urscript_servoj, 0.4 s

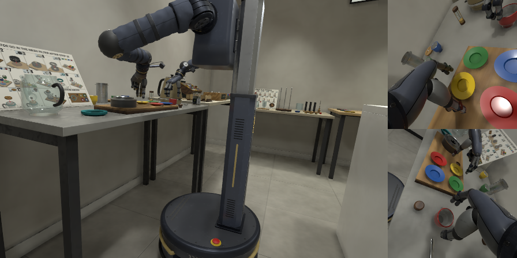R joints 50 83 -76 122 94 -38 -37, 379 -272 877, 0 0 -100, 43 90 0, 75, tips 15 2 124, 24 92 125, 6 92 125, -10 40 66, -22 39 59. L joints 60 30 -84 113 37 -63 43, 458 -16 871, 2 1 -100, -72 69 -1, 92, tips 15 7 125, 24 -101 126, 7 -100 125, -10 -41 60, -22 -40 54. Torso joints 713. Base. Camera -228 1029 931, 32 -93 -19, -94 -34 7
servoj([0.8694, 1.4546, -1.3247, 2.1340, 1.6462, -0.6710, -0.6464]) # right
rq_move(56) # right
set_thumb([0.015, 0.002, 0.124]) # right
set_index([0.024, 0.092, 0.125]) # right
set_middle([0.006, 0.092, 0.125]) # right
set_ring([-0.010, 0.040, 0.066]) # right
set_little([-0.022, 0.039, 0.059]) # right
servoj([1.0416, 0.5184, -1.4639, 1.9791, 0.6406, -1.1068, 0.7552]) # left
rq_move(9) # left
set_thumb([0.015, 0.007, 0.125]) # left
set_index([0.024, -0.101, 0.126]) # left
set_middle([0.007, -0.100, 0.125]) # left
set_ring([-0.010, -0.041, 0.060]) # left
set_little([-0.022, -0.040, 0.054]) # left
set_torso([0.713])
set_base([0.000, 0.000, 0.0000])

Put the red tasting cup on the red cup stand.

servoj([0.8683, 1.4540, -1.3252, 2.1333, 1.6479, -0.6704, -0.6503]) # right
rq_move(55) # right
set_thumb([0.015, 0.001, 0.124]) # right
set_ring([-0.010, 0.040, 0.065]) # right
set_little([-0.021, 0.039, 0.059]) # right
servoj([1.0643, 0.7690, -1.3963, 2.1241, 0.7120, -1.1206, 0.7980]) # left
set_thumb([0.016, 0.007, 0.125]) # left
set_ring([-0.010, -0.040, 0.065]) # left
set_little([-0.021, -0.039, 0.059]) # left
set_torso([0.712])
